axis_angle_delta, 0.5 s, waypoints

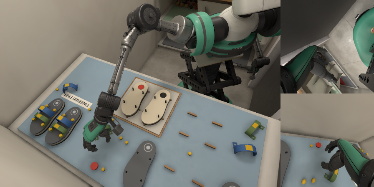R 425 -741 930, 7 3 -100, 28 -96 0, 42, tips 15 18 124, 24 75 125, 6 75 125, -10 41 66, -21 39 59. L 12 275 603, -77 -19 -61, -26 -78 57, 96, tips 15 12 123, 21 -106 124, 4 -106 125, -13 -107 122, -28 -104 102. Base. Camera 705 -572 1596, -58 5 -81, 23 97 -10

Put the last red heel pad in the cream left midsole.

right position: 3.5 -2.9 -0.9; rotation: 0.01 -0.01 -1.00 16.3; gripper: 4.2; thumb: 0.0 0.0 0.0; middle: 0.0 -0.1 -0.1; ring: 0.0 0.0 0.0; little: 0.0 0.0 0.0
left position: 0.0 0.0 0.0
base: 0.0 0.0 0.0
